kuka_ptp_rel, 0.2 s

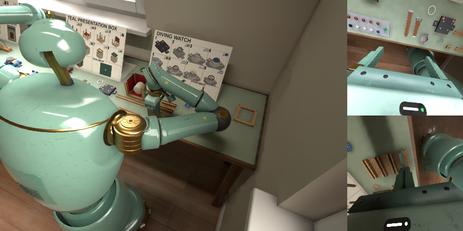R joints 98 52 -64 142 -132 135 128, 390 -194 87, 0 0 -100, -100 -2 0, 4. L joints 36 131 2 130 161 -95 60, 377 348 209, 0 0 -100, 0 -100 0, 110. Torso joints 123. Base. Camera -121 -505 749, 60 26 -76, 42 -91 2

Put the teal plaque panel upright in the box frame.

R: PTP_REL {A1 3.24, A2 -1.03, A3 1.46, A4 -1.22, A5 2.50, A6 2.43, A7 -0.81}
R: GRIP(0.2)
